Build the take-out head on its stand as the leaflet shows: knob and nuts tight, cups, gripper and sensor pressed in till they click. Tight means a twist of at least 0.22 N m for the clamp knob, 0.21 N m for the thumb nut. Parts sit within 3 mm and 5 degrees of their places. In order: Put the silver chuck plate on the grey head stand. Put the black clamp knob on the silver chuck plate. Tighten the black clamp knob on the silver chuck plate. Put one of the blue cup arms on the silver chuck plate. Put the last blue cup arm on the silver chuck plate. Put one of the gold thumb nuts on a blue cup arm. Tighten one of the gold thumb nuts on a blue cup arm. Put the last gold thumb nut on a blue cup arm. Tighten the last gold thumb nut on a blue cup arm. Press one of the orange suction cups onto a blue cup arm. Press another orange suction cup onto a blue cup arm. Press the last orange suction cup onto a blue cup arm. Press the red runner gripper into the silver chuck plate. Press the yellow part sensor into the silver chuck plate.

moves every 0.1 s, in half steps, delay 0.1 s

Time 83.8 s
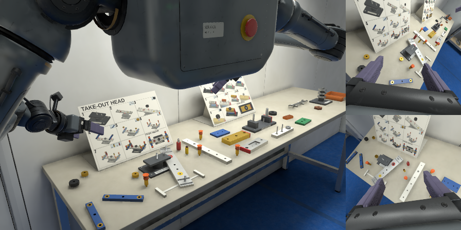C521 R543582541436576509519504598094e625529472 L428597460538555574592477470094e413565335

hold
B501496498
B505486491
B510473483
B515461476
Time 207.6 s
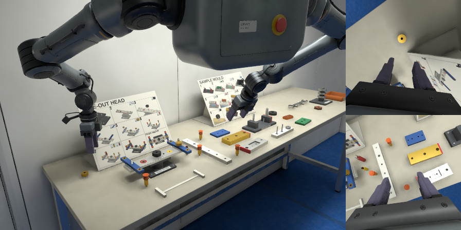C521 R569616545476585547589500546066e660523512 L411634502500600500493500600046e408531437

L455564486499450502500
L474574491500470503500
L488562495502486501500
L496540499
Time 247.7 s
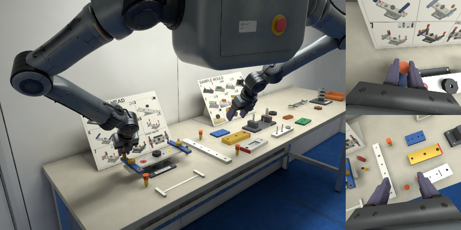C521 R569616545476585547589500546066e660524512 L444639505475580554591500541022e409539424

L501518498
L501518498
L503520497
L503500500498500499500
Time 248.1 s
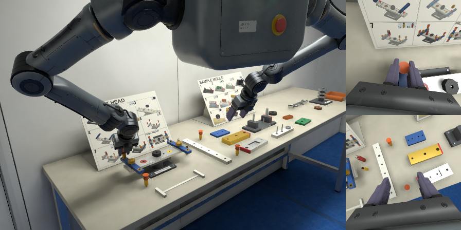C521 R569616545476585547589500546066e660524512 L444639505475580554591500542023e409539424

hold
hold
hold
hold
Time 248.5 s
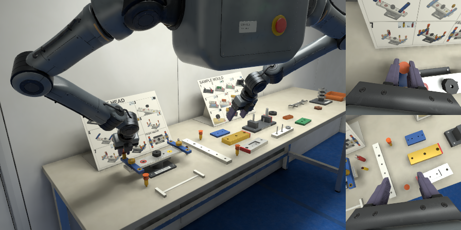C521 R569616545476585547589500546066e660524512 L444639505475581554591500542023e409539424

hold
L501500498
L501498498498502499500
hold
L500498500500500500500
hold
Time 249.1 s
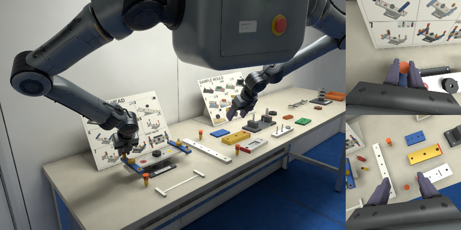C521 R569616545476585547589500546066e660523512 L444639505476581554591500541023e409539424

hold
hold
L500498500500500500512
hold
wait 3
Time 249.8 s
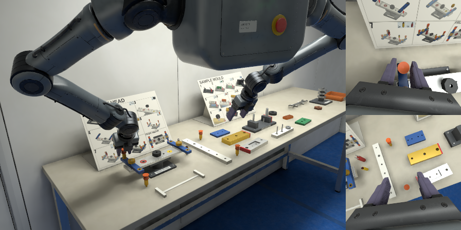C521 R569616545476585547589500546066e660523512 L444639505476581554591500541035e409538423

hold
L501490498
L504470495
L512450486498492499507
L527434468495480496500
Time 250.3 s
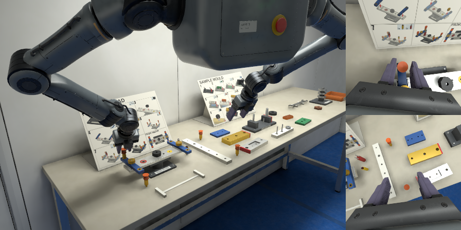C521 R569616545476585547589500546066e660524512 L445634504475581553591500542035e408537422

L539440460494474495500
L536464463495474496500
L535482464497472497500
L537488465497472497500
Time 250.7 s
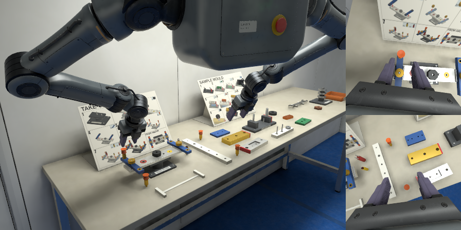C521 R569616545476585547589500546066e660524512 L453623496469584545581499558042e408538417

L539492462496470499500
L551504449496456499500
L565520434496444499500e588588472
L560546441499448502500e565560510
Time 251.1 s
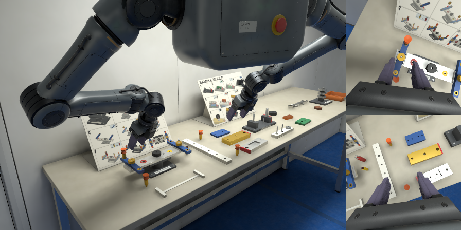C521 R569616545476585547589500546066e660524512 L463623486459585532561499579042e421556408

L544568456502458504500e539534538
L522578474502474504500e521518544
L512576486499486502500e509508542
L504560493e504502532
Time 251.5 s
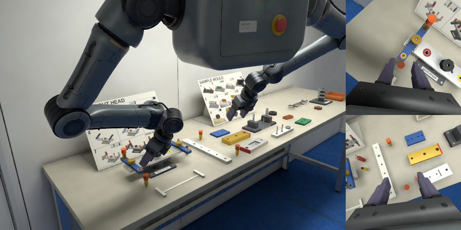C521 R569616545476585547589500546066e660524512 L471638477450584520537500593042e431565414

L500538497500498500500
L498518499
L500506500
hold
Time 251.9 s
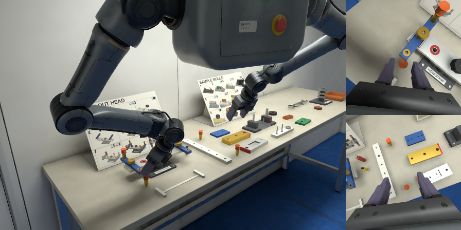C521 R569616545476585547589500546066e660524512 L471645477449584519535500594042e432565420

hold
L497510500
L495520503
L493526505
L495528503500500497500
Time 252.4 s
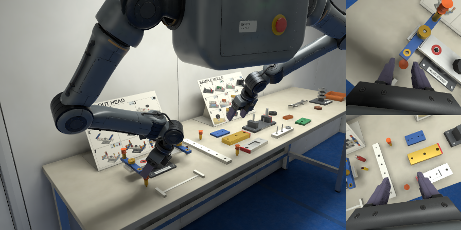C521 R569616545476585547589500546066e660524512 L470647477449584519536500593042e431565421

L493526502
L493520502500500500500
L496514502
L497510500500500500460
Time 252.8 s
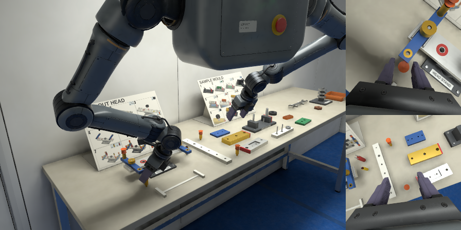C521 R569616545476585547589500546066e660524512 L469653478450584519536500593042e431564425

L498506499
hold
hold
hold
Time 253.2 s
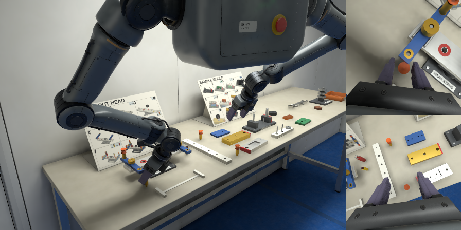C521 R569616545476585547589500546066e660524512 L469654478450584519536500593042e431564426

hold
hold
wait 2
L503498500
L505496497
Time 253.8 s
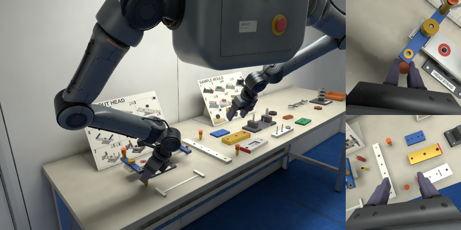C521 R569616545476585547589500546066e660523512 L469654478450584519536500593023e431564426

L509496495
L511496493
L514492493
L514486493
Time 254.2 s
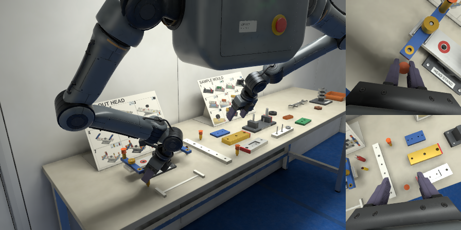C521 R569616545476585547589500546066e660523512 L471653476450584519536500593023e432564425

L512478495
L509472495
L505468497
L501462498
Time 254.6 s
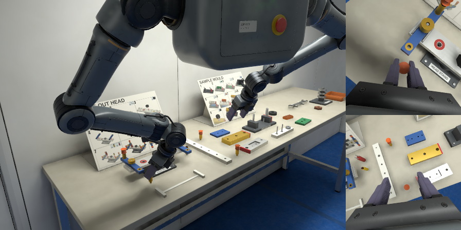C521 R569616545476585547589500546066e660523512 L473648475450585519536500593023e433565422

L501458498
L501454498
L499450502
L495448503500504500500
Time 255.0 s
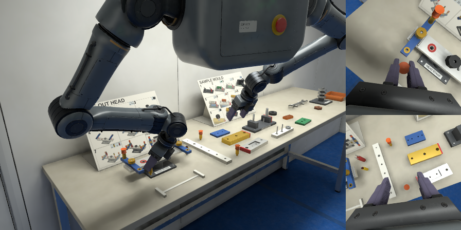C521 R569616545476585547589500546066e660523512 L474638475450585519536500593023e432566416

L486458507498518499500
L478470513498530499500
L473482519501536498500
L475494518501538498500
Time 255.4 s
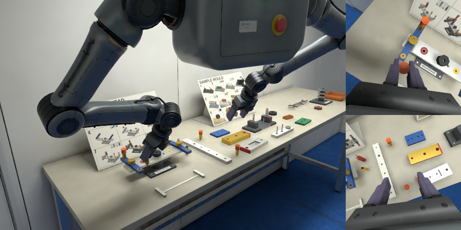C521 R569616545476585547589500546066e660523512 L470630477455585526550500586023e429563411

L477502515500534500500
L483506512500528500500
L487508510500524500500
L485512508500520500500
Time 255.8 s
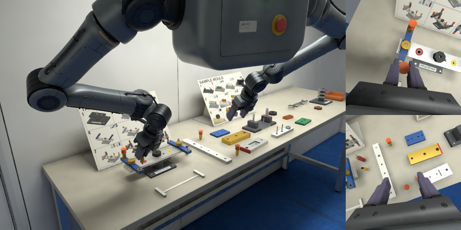C521 R569616545476585547589500546066e660524512 L466630480462585538570499571023e416550423

L488520505499516502500
L489520504499512502500
L493512499
hold
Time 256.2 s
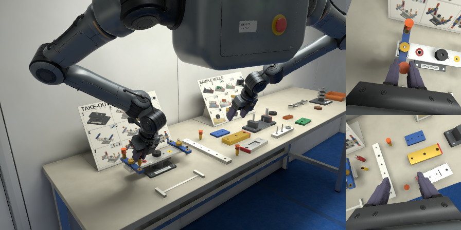C521 R569616545476585547589500546066e660524512 L463633482466584542578500563023e413535443

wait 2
L502500501
hold
L502500501
hold
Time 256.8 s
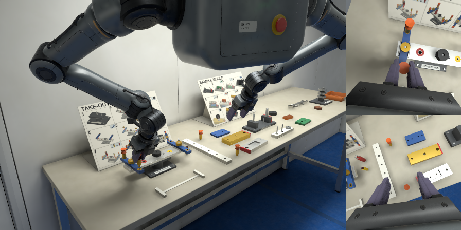C521 R569616545476585547589500546066e660523512 L463634481466585541578500563023e413535444

hold
hold
L500502500
L500506500
L498510499500500503500
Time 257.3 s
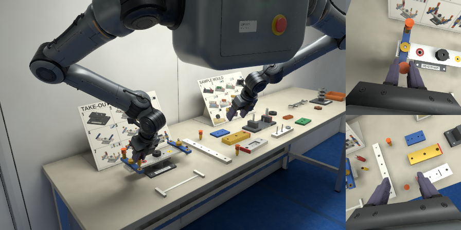C521 R569616545476585547589500546066e660523512 L463634482466585541578500563023e413535444

L498510499
L500510497
L500508500
L500506500
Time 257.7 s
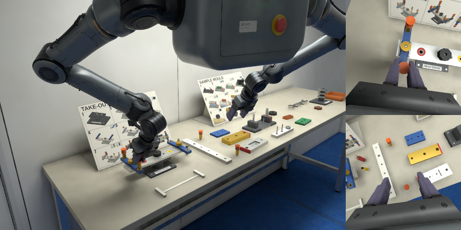C521 R569616545476585547589500546066e660524512 L463636481465584542578501563023e414535446

L500506500
L500508500
L499508502
L500508500
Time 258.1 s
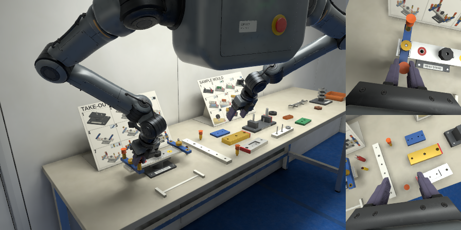C521 R569616545476585547589500546066e660524512 L463638481465584542578501563023e415535448

L500508500
L500506500
L500508500
L500512500
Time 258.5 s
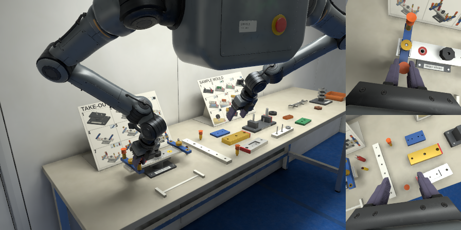C521 R569616545476585547589500546066e660523512 L463639481465584542578501563023e416535449

L500514500
L500514500
L500516500
L501500498
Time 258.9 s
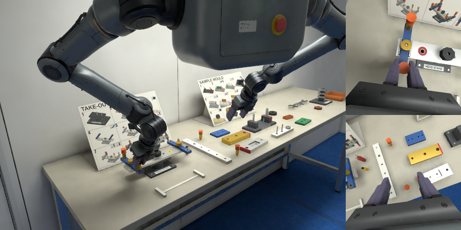C521 R569616545476585547589500546066e660524512 L463639482465584542578501563023e416535450

hold
hold
hold
hold
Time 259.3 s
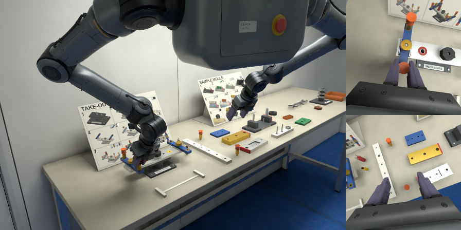C521 R569616545476585547589500546066e660524512 L463639482465584542578501563023e416535449

hold
L500498500
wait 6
L500500500
hold
hold
hold
L500500500500500500512
hold
hold
hold
hold
hold
